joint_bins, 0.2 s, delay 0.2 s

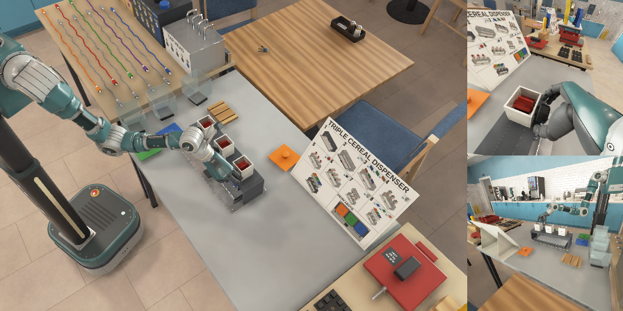R joints 15 16 64 89 -17 -65 51, 333 -699 152, 40 -16 -90, -33 -94 2, 53, tips 15 13 125, 24 81 126, 6 80 126, -10 41 61, -22 40 55. Torso joints 791. Base. Camera -283 -1125 1320, 48 33 -82, 57 -82 0

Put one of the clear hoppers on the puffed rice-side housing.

128 128 129 138 130 119 124 137 128 129 128 128 127 128 128 127 128 128 129 129 128 128 128 128 128 128 128
